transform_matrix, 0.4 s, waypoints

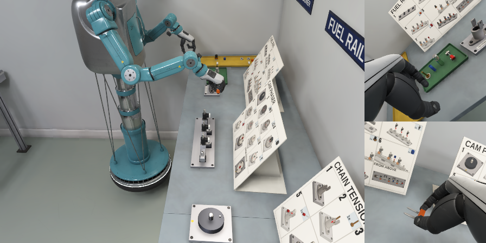R 572 -290 1009, 13 32 -94, 93 -36 0, 3, tips 15 36 124, 16 63 125, 7 45 62. L 397 168 1024, 0 0 -100, -100 0 0, 21, tips 15 -22 124, 15 -72 125, 6 -43 74. Base. Camera 540 -1517 1704, -10 80 -58, 99 9 -6
right matrix: 0.332 0.935 0.126 0.572 0.879 -0.355 0.319 -0.290 0.343 0.004 -0.939 1.009; gripper: 0.003; thumb: 0.015 0.036 0.124; index: 0.016 0.063 0.125; middle: 0.007 0.045 0.062
left matrix: 0.000 -1.000 0.005 0.397 -1.000 0.000 0.002 0.168 -0.002 -0.005 -1.000 1.024; gripper: 0.021; thumb: 0.015 -0.022 0.124; index: 0.015 -0.072 0.125; middle: 0.006 -0.043 0.074
base: 0.000 0.000 0.000

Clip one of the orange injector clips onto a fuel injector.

right matrix: 0.333 0.935 0.125 0.572 0.879 -0.356 0.318 -0.290 0.342 0.004 -0.940 1.008; gripper: 0.000; thumb: 0.017 0.047 0.121; index: 0.017 0.050 0.122
left matrix: 0.000 -1.000 0.006 0.396 -1.000 0.000 0.002 0.168 -0.002 -0.006 -1.000 1.024; middle: 0.006 -0.043 0.075
base: 0.000 0.001 -0.017
